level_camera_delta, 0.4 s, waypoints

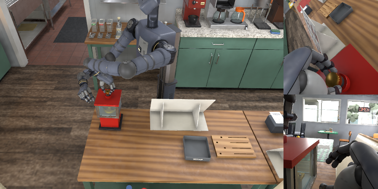R -338 1018 1122, 55 62 -56, -23 -53 -82, 41, tips 15 19 124, 24 75 125, 6 75 125, -10 40 66, -21 39 60. L -212 919 1099, 0 100 0, -99 0 17, 23, tips 17 -26 124, 23 -63 125, 6 -64 125, -10 -43 56, -22 -42 51. Base. Camera 2000, 1 65 76, 100 -1 0

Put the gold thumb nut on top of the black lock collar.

R501500500500501499501t500500500i500501500m500501500r500500500l500500500 L501501501500501500501t500501500i500498500m500499500r501500501l501501501 B500500500
